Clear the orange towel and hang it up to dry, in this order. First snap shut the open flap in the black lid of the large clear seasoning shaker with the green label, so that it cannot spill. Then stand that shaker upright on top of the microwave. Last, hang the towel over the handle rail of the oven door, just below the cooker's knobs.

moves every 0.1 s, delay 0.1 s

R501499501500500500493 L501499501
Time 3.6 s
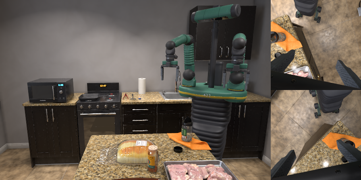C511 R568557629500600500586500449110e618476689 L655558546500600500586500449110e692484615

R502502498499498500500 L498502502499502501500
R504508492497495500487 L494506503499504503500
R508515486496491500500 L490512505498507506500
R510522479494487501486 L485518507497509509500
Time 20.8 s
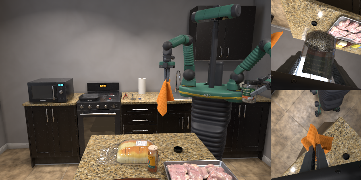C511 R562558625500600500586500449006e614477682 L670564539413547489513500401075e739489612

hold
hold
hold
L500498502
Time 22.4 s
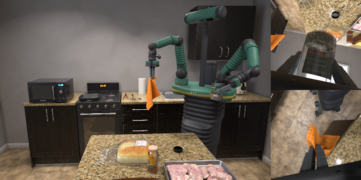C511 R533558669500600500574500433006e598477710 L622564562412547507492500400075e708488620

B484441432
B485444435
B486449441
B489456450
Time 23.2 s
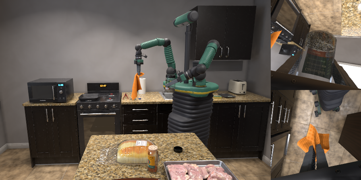C511 R509558746500600499550499413006e584477767 L561564618419548533463500407075e659490644

B509500488
R502498495 B517499477
B525497466
B532495456
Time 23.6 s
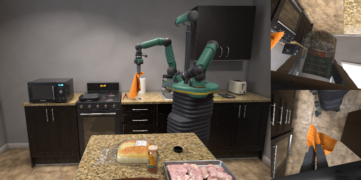C511 R508557747499600501545501411006e581477768 L553564616420546538458500409075e651490642

B538494447
B543493439
B548493433
B551493428
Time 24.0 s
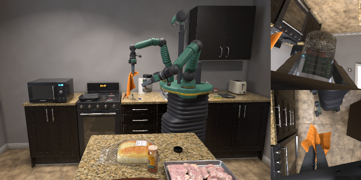C511 R492558766500600500529500404006e571477772 L514564629428547551442500418075e619489637

B553492425
B553491423
B553492424
B552492426
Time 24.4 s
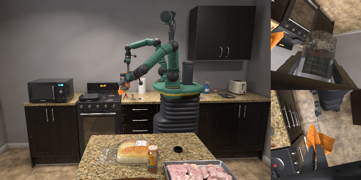C511 R479558790500600500506500400006e558477779 L469565652442547566425500434075e574489636

B549492430
B545493436
B540494443
B534495452
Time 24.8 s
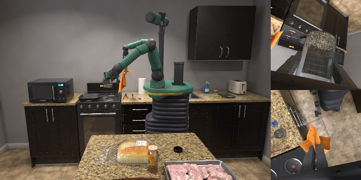C511 R473558816500600500485500401006e547477788 L434565683457547577413500451075e532489646

B527496461
B520498471
B512499483
B505500493
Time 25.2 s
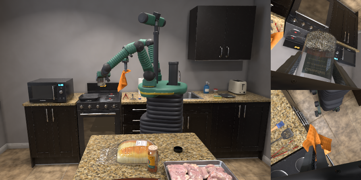C511 R472558830500600500474500403006e542477794 L419564702466548581408500461075e510489655

B504503494
B509509488
B517516480
B523521471
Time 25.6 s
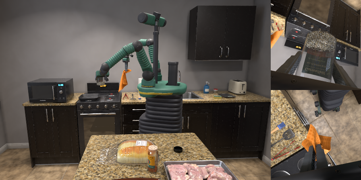C511 R474558831500600500471500404006e541477794 L416563705468547582407499463075e504489655

B529526463
B535530457
B541534451
B545537446
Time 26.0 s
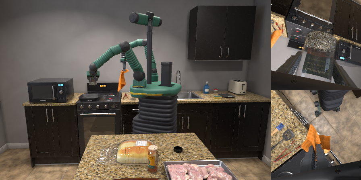C511 R467558833500600500460500408006e531477789 L395564715478547585403500475075e479490655

B548540441
B551542438
B552543437
B552543436
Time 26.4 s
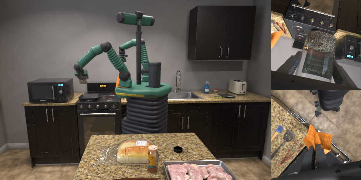C511 R460558837500600500444500417006e516477783 L367564734494547588400500493074e441490660

B552543437
B551542439
B548539441
B545537445
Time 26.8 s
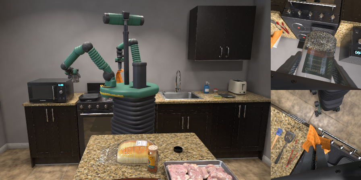C511 R453558843500600500429500430006e498477779 L342564760511547588401500513074e401489673

B541534451
B535530457
B529525463
B524521470
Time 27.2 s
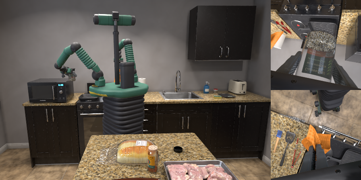C511 R449558850500600500419500441006e483477779 L327565784524547585404500527075e371489690

B517515479
B510509487
hold
B501505497
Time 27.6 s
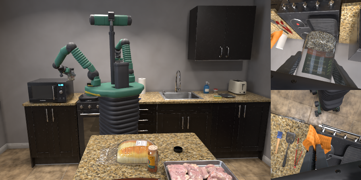C511 R448558852500600500416500446006e477477779 L322565793529547583406500533075e359489699

B501511494
B502520489
B503527485
B505535481
